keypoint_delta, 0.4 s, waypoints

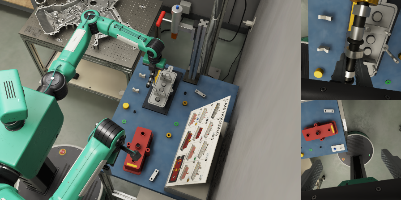R -115 1149 398, 0 100 0, -34 0 -94, 110. L 30 1508 987, -1 100 -1, 94 1 -35, 16. Base. Camera 1672, 1 88 48, 100 -1 0

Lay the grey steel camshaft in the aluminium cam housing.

R498499500501501500501501500 L547534483488500505518500494 B500500500
